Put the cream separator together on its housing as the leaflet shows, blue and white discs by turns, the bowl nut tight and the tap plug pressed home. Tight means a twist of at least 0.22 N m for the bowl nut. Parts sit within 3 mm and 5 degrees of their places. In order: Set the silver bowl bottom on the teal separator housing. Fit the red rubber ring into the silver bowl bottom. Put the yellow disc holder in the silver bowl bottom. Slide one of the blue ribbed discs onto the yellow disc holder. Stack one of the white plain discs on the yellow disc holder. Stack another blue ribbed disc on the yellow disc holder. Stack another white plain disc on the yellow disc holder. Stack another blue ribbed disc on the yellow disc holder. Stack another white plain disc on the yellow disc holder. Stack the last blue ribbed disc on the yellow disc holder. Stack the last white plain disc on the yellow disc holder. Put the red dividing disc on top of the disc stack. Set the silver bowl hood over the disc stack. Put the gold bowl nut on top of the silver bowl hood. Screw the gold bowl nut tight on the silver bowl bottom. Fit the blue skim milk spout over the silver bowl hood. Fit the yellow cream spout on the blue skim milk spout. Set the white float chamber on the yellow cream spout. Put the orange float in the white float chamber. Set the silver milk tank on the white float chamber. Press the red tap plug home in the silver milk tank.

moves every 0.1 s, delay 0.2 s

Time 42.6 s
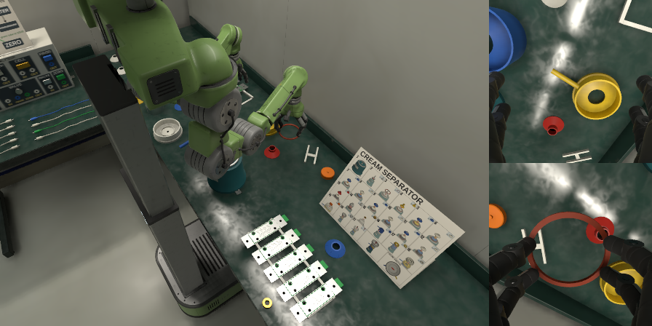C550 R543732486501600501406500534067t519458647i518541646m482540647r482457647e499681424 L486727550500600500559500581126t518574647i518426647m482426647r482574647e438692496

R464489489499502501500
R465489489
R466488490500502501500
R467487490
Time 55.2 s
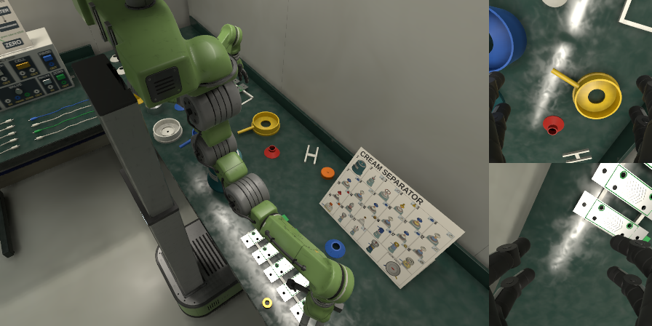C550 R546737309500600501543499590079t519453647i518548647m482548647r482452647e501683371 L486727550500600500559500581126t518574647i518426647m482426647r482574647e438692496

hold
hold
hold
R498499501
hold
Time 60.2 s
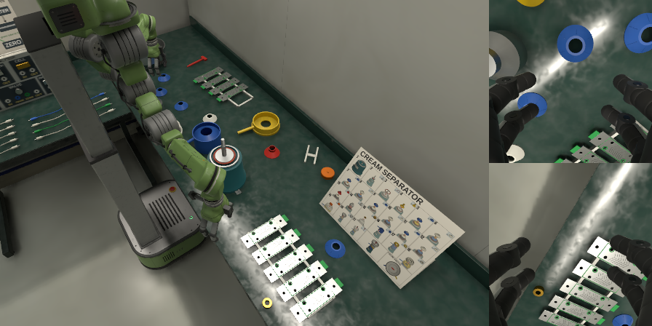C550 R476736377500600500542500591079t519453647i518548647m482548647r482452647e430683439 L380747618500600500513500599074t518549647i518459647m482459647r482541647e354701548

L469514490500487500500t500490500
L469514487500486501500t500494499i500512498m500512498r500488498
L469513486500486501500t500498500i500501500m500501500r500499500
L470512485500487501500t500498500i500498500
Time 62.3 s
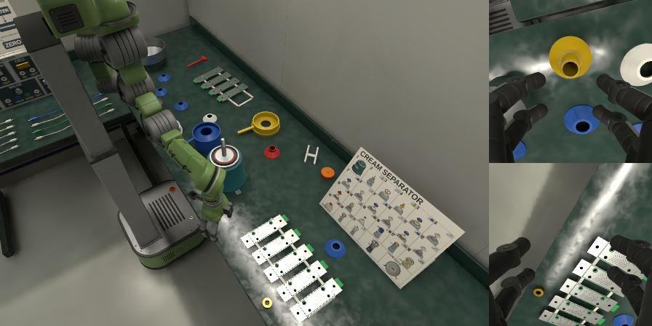C550 R476736377500600500542500591079t519453647i518548647m482548647r482452647e430683439 L350762606499600500467500594050t518533647i518467647m482467647r482533647e355702530

L499518501
L499516501
L500518500
L500518501500499499500
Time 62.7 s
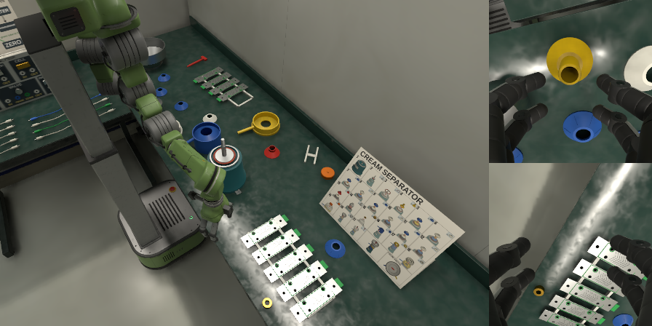C550 R476736377500600500542500591079t519453647i518548647m482548647r482452647e430684438 L350767607499600500467500594050t518533647i518467647m482467647r482533647e355704530

L500516501
L499514500
L499508500
L499503501
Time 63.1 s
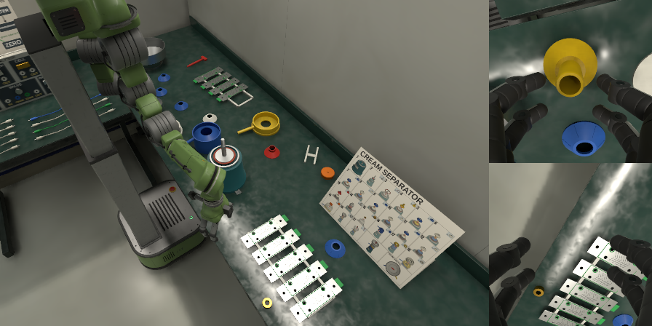C550 R476736377500600500542500591079t519453647i518548647m482548647r482452647e430684438 L350774607500600500466500594050t518533647i518467647m482467647r482533647e355705531

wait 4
L500499500
L500498500
hold
hold
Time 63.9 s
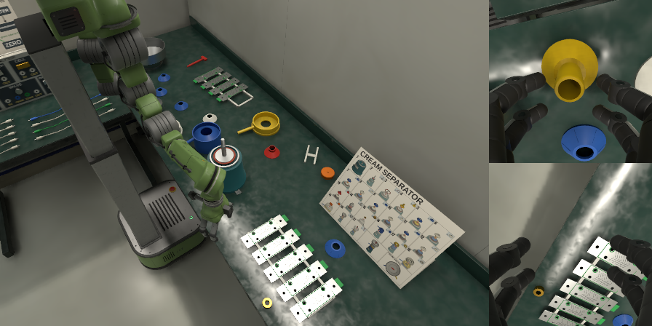C550 R476736377500600500542500591079t519453647i518548647m482548647r482452647e430684438 L350776607500600500466500594050t518533647i518467647m482467647r482533647e355706531

hold
Lt500496500i500504500m500504500r500496500
Lt500495500i500505500m500505500r500495500
Lt500495500i500505500m500506500r500495500
Lt500495500i500505500m500506500r500495500
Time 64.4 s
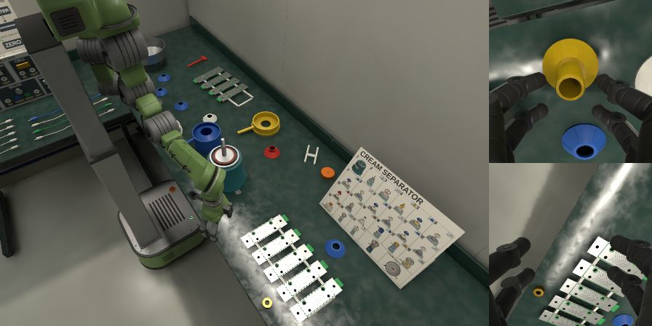C550 R476736377500600500542500591079t519453647i518548647m482548647r482452647e430684438 L350775607500600500466500594047t518531647i518469647m482469647r482531647e355705531

Lt500495500i500505500m500506500r500495500
Lt500495500i500505500m500506500r500495500
Lt500495500i500505500m500506500r500495500
Lt500495500i500505500m500506500r500495500
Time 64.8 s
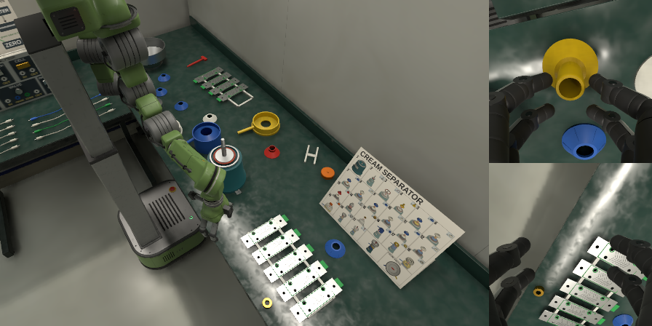C550 R476736377500600500542500591079t519453647i518548647m482548647r482452647e430684438 L350775607500600500466500594034t518525647i518475647m482476647r482525647e355705531

Lt500495500i500505500m500506500r500495500
Lt500495500i500505500m500506500r500495500
Lt500501500i500500499m500506500r500495500
Lt500501500m500506500r500495500
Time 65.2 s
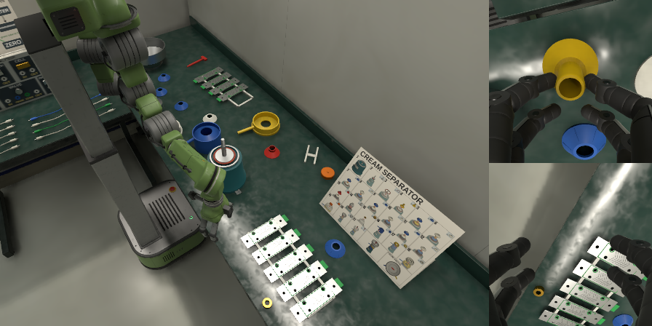C550 R476736377500600500542500591079t519453647i518548647m482548647r482452647e430684438 L350775607500600500466500594024t518520647i518479647m482483647r482519647e355705531

Lm500506500r500495500
Lm500506500r500495500
Li500499501m500506500r500495500
Lr500495500
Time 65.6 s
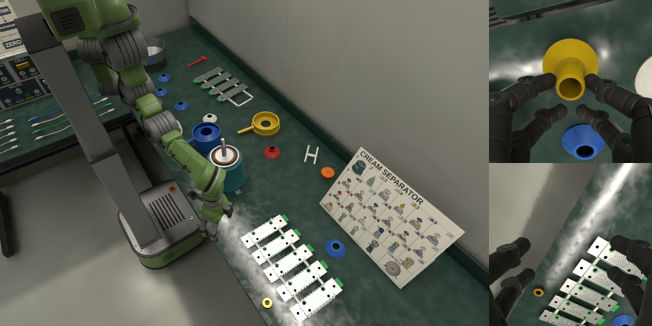C550 R476736377500600500542500591079t519453647i518548647m482548647r482452647e430684438 L350775607500600500466500594026t518521647i518478646m482490647r482513647e355705531

Lr500494500
Lr500494500
Lt500493497i500510497m500510495r500492496
Lt500484494i500522492m500522488r500480489
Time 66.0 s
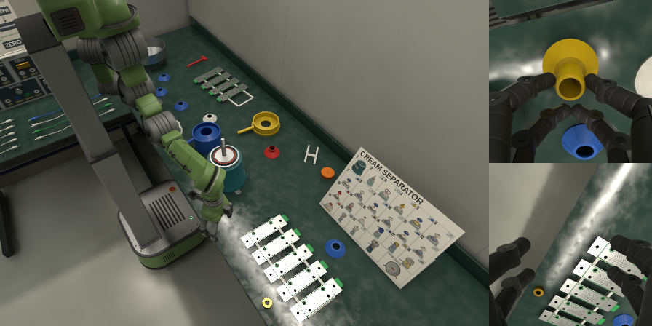C550 R476736377500600500542500591079t519453647i518548647m482548647r482452647e430684438 L350775607500600500466500594027t518521647i518477647m482494647r482508647e355705531

Lt500477490i500532485m500532479r500471481
Lt500477490i500532485m500532479r500470481
Lt500479490i500531485m500531480r500471481
Lt500486494i500522491m500522487r500480488
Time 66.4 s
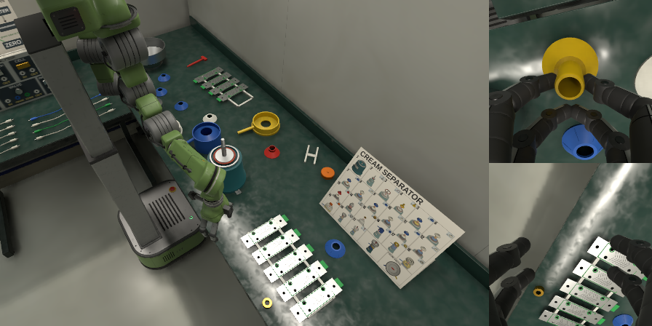C550 R476736377500600500542500591079t519453647i518548647m482548647r482452647e430684438 L350775607500600500466500594020t518517646i518481646m482496646r482506646e355705531

Lt500491497i500515495m500515492r500486493
hold
L499498500r500486493
L499493500
L499489501
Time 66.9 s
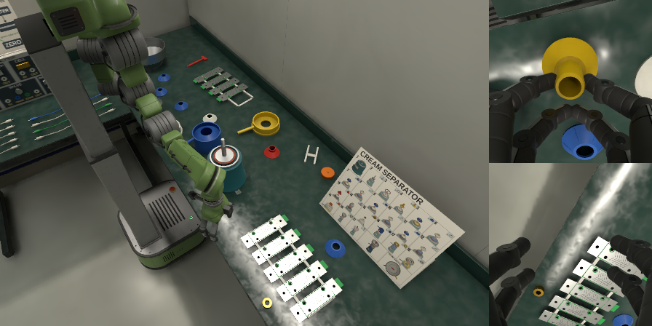C550 R476736377500600500542500591079t519453647i518548647m482548647r482452647e430684438 L350775607500600500466500594021t518518646i518480646m482496646r482507646e355705531

L499487501
L500487501t500489496m500516492r500485493
L502487502t500486495i500518493m500519490r500482491
L504487504499501500500t500484493i500522491m500522487r500479488
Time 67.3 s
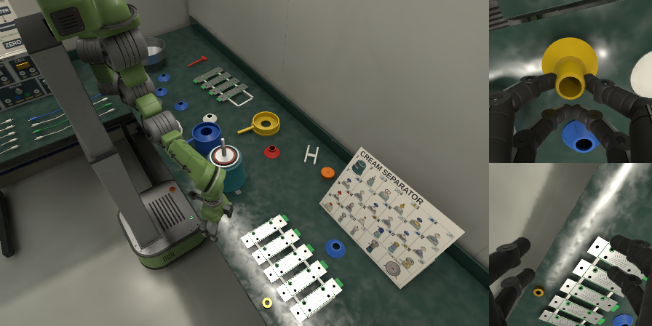C550 R476736377500600500542500591079t519453647i518548647m482548647r482452647e430684438 L350771607500600500466500594022t518518647i518480646m482496646r482507646e355705530

L508484506499503500500t500482492i500525489m500525485r500476486
L510481508500504500500t500480491i500528487m500528483r500473484
L512479510500505500500t500479490i500531485m500530480r500470482
L512479510500505500500i500532484m500531479r500470481
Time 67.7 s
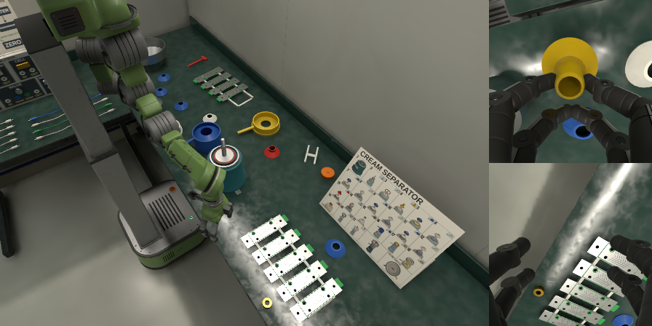C550 R476736377500600500542500591079t519453647i518548647m482548647r482452647e430684438 L352765608500600500468500595021t518517646i518480646m482497646r482507646e355705532

L511481509499504500500t500479490
L508486507499503500500
L504493504
L501498501500500500500
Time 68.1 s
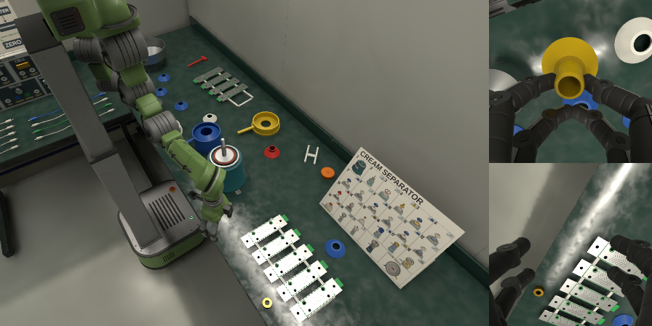C550 R476736377500600500542500591079t519453647i518548647m482548647r482452647e430684438 L357757611500600500474500597020t518517646i518481646m482497646r482507646e353704536

hold
hold
L507498503500502500500
L517496505500504500500
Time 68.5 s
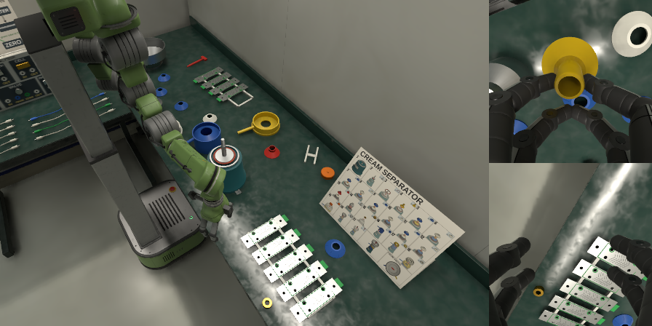C550 R476736377500600500542500591079t519453647i518548647m482548647r482452647e430684438 L358755612500600500475500597020t518517646i518481646m482497646r482507646e353704537

L528494508500506500500
L536494510500508500500
L542493511500509499500
L544492510500509499500
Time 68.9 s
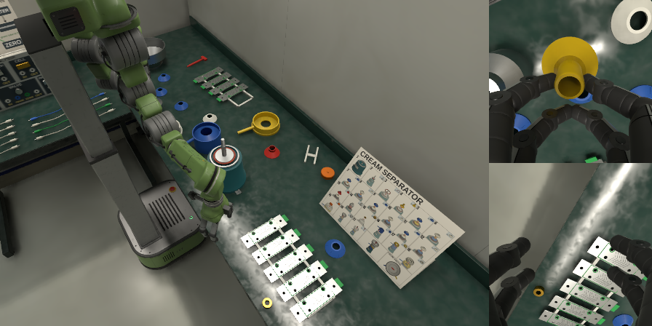C550 R476736377500600500542500591079t519453647i518548647m482548647r482452647e430684438 L365754614499600500480500598020t518517646i518481646m482497646r482507646e352704540

L544490509500509499500
L544489508500510499500
L544489504500510499500
L543489500500510499500
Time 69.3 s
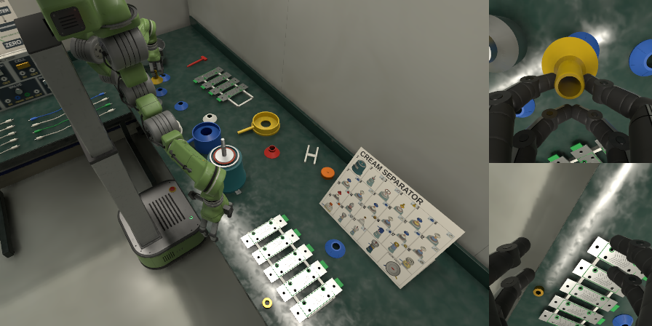C550 R476736377500600500542500591079t519453647i518548647m482548647r482452647e430684438 L383750618499600500493500600020t518517646i518481646m482497646r482507646e354704549

L543487495500510499500
L543486490500510499500
L541485483500509499500
L538486477500508499500
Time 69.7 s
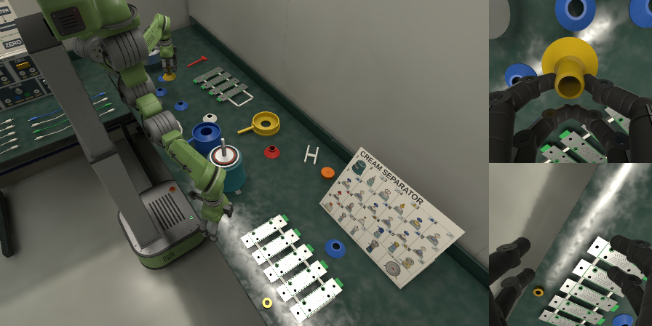C550 R476736377500600500542500591079t519453647i518548647m482548647r482452647e430684438 L401746619499600500508500600020t518517646i518481646m482497646r482507646e360702557

L535486472500507499500
L533487468499507499500
L531485466499507499500e508490496
L529485465499507499500
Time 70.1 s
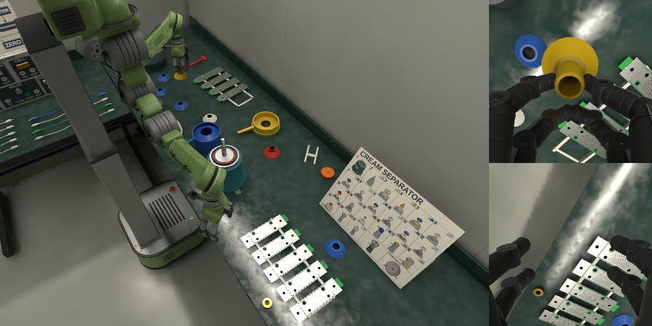C550 R476736377500600500542500591079t519453647i518548647m482548647r482452647e430684438 L418740610499600501519499598020t518517646i518481646m482497646r482507646e365700559

L528485465499507499500e508484495
Re500505500 L528487465499507499500
L529485465500507499500e512484496
L529486466500506500500
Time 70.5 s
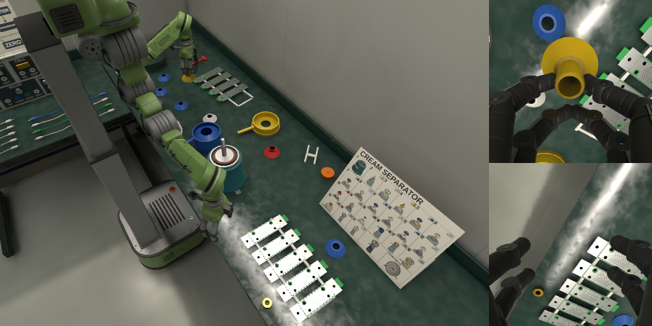C550 R476736377500600500542500591079t519453647i518548647m482548647r482452647e430683439 L431734595499600501529500596020t518517646i518481646m482497646r482507646e369695557

L530485466499506500500e517482497
L530486467499507499500
L530485466499507499500
L530483465499507499500e523483494
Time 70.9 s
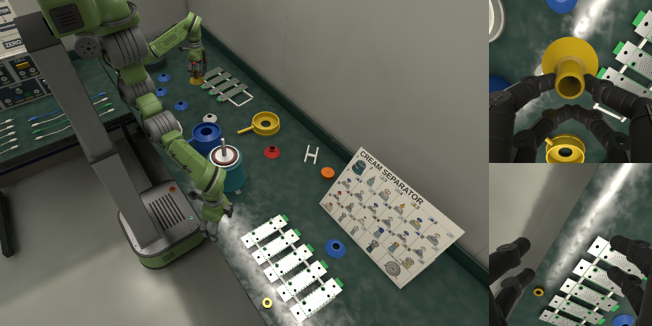C550 R476736377500600500542500591079t519453647i518548647m482548647r482452647e430684438 L444729581499600501538500592020t518517646i518481646m482497646r482507646e375689556

L530483465500507499500
L529484465500507499500
L527485463499507499500
L524486461499507499500
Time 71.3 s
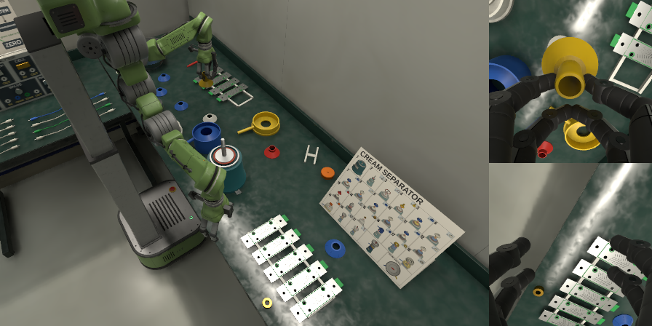C550 R476736377500600500542500591079t519453647i518548647m482548647r482452647e430684439 L457722566500600501547499588020t518517646i518481646m482497646r482507646e385682553

L521489459500507499500
L517491458500506500500
L513491459499506500500
L509492460499506499500
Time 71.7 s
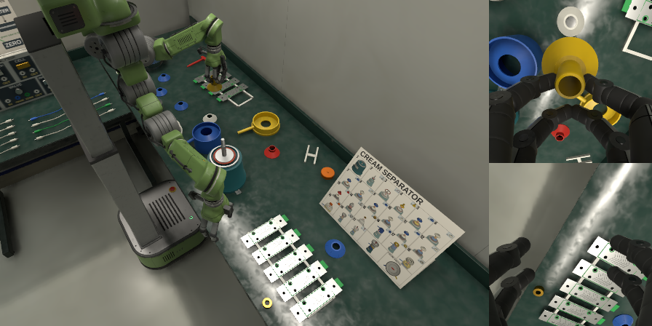C550 R476736377500600500542500591079t519453647i518548647m482548647r482452647e430684439 L468717550500600501556499583019t518517646i518481646m482497646r482507646e395678549

L506494461499505499500
L504495461500505499500
L502495460500505499500
L501495460499505500500
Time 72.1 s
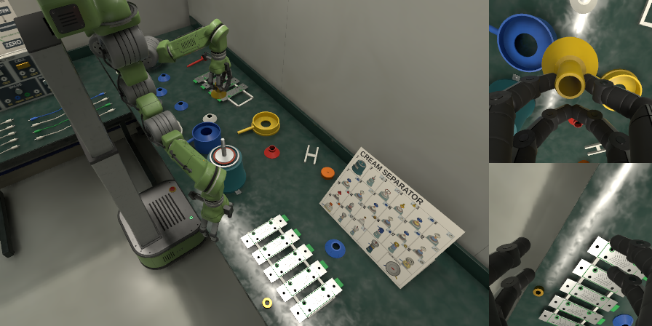C550 R476736377500600500542500591079t519453647i518548647m482548647r482452647e430684439 L473715533500600501563500578019t518517646i518481646m482497646r482507646e400675542

L500495460499505500500
L499494461500505499500
L498494461500505499500
L498495460499505500500
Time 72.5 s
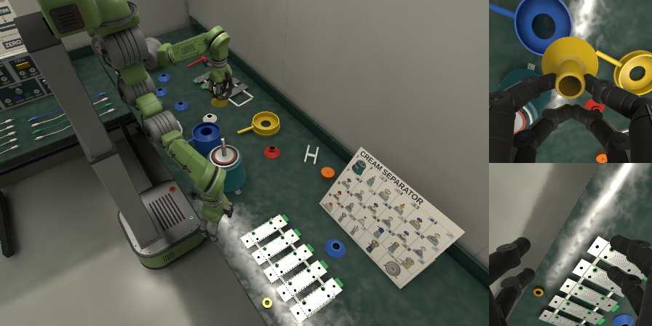C550 R476736377500600500542500591079t519453647i518548647m482548647r482452647e430684439 L475713516500600501568500573019t518517646i518481646m482497646r482507646e403673535

L499496460499505500500
L499496460499504500500
L499496461500505499500
L499496461500505499500
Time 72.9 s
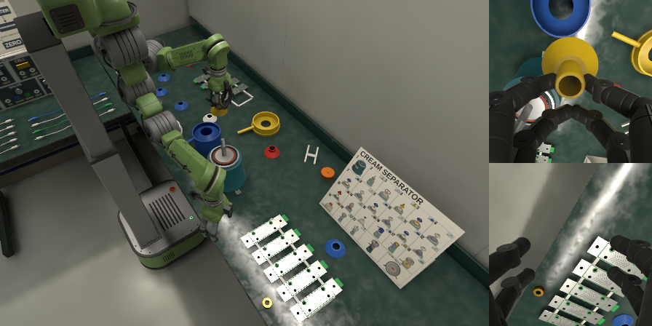C550 R476736377500600500542500591079t519453647i518548647m482548647r482452647e430684439 L475712500500600501573500568019t518516646i518481646m482497646r482507646e406671527

L499497462499504500500
L499497465499504500500
L500498471499504499500
L502498476499503499500
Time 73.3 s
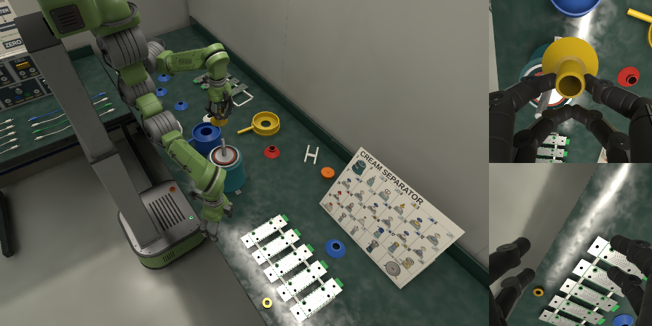C550 R476736377500600500542500591079t519453647i518548647m482548647r482452647e430684439 L476710483500600501577500563019t518516646i518481646m482497646r482507646e410667518

L502499478499502499500
L503500478499502500500
L503500478500502500500
L504499478500502499500
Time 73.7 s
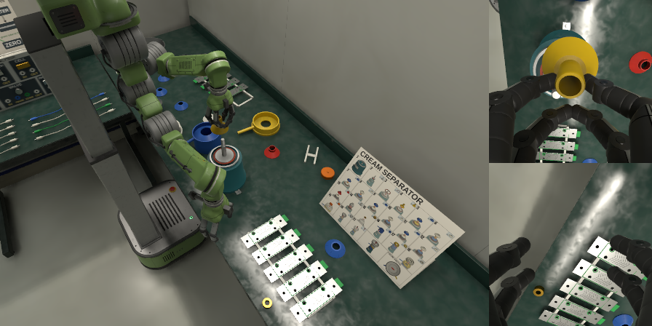C550 R476736377500600500542500591079t519453647i518548647m482548647r482452647e430684439 L477710472500600501580500560019t518516646i518481646m482497646r482507646e412664512

L504500480499502499500
L504500483499502499500
L502499490
hold
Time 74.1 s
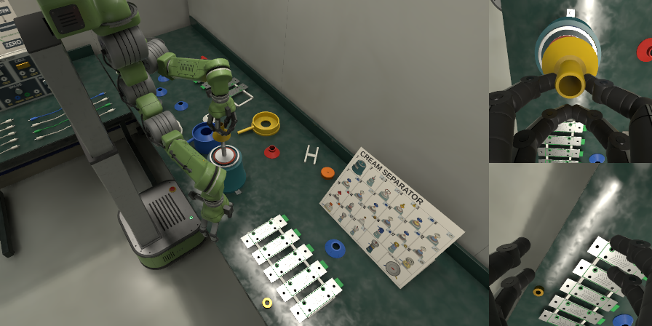C550 R476736377500600500542500591079t519453647i518548647m482548647r482452647e430684439 L479711463500600501582500557019t518516646i518481646m482497646r482507646e416658506

hold
hold
hold
hold
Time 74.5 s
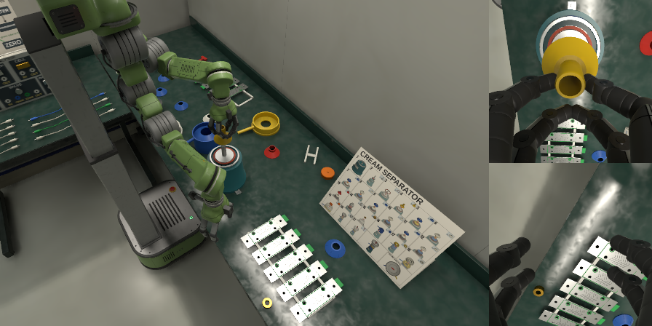C550 R476736377500600500542500591079t519453647i518548647m482548647r482452647e430684439 L480711460500600500582500557019t518516646i518481646m482497646r482507646e417656504

L497499501
hold
L498498502
hold
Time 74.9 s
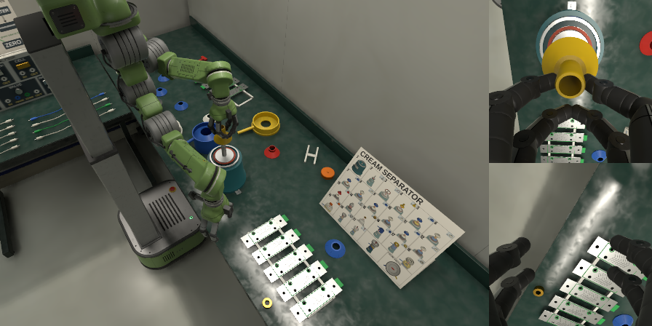C550 R476736377500600500542500591079t519453647i518548647m482548647r482452647e430684439 L480711460500600500582500557019t518516646i518481646m482497646r482507646e416656504

hold
Re501504498 L497502500e501502498
L497505500
L497507500501501500500
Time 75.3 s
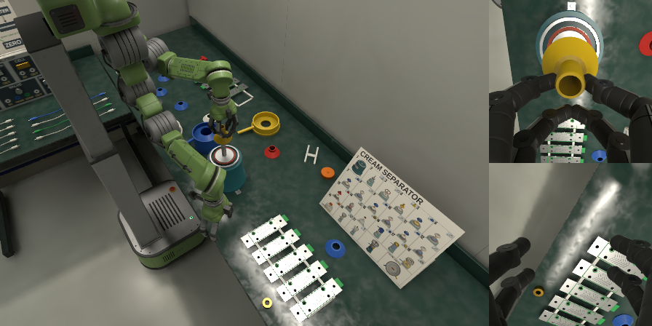C550 R476736377500600500542500591079t519453647i518548647m482548647r482452647e430684439 L480711460500600500582500557019t518516646i518481646m482497646r482507646e416656505

L498506500
L497509501500500500500
L497510501
L497512501
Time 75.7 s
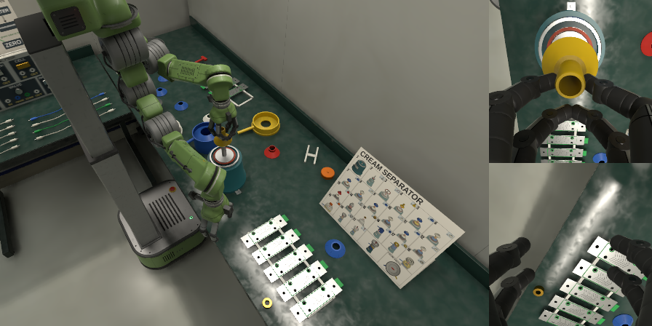C550 R476736377500600500542500591079t519453647i518548647m482548647r482452647e430685439 L480714460500600501583499556019t518516646i518481646m482497646r482507646e416657504

L498511501
L498512501
L499512501
L498512501
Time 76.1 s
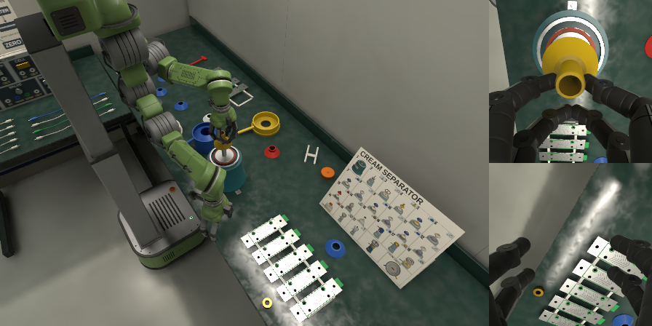C550 R476736377500600500542500591079t519453647i518548647m482548647r482452647e430685439 L480719460500600501583499556019t518516646i518481646m482497646r482507646e416659505

L498512501
L498512501
L498512501
L498511501
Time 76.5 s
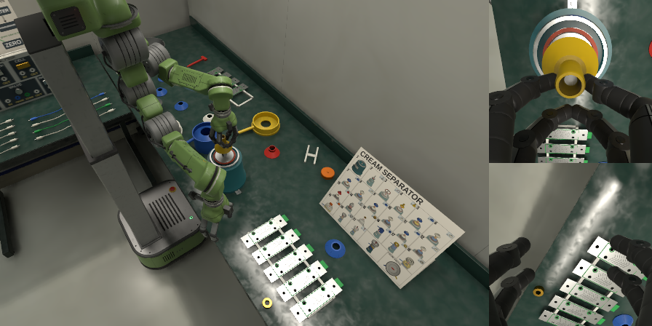C550 R476736377500600500542500591079t519453647i518548647m482548647r482452647e430685439 L480725460500600501583500556019t518516646i518481646m482497646r482507646e416661505

L498511500
L498512500
L497512500
L498509501
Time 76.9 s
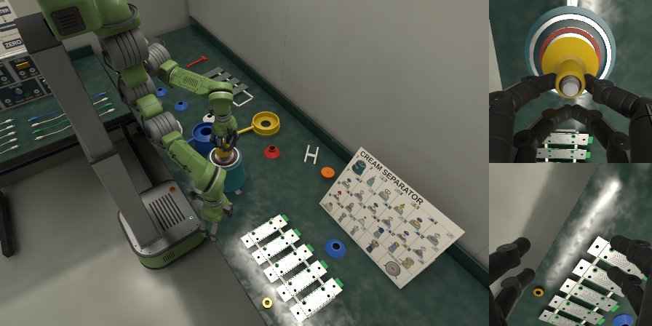C550 R476736377500600500542500591079t519453647i518548647m482548647r482452647e430685439 L480730460500600501583500556019t518516646i518481646m482497646r482507646e416661504

L497507501
L497505501
L497505501
L497505501
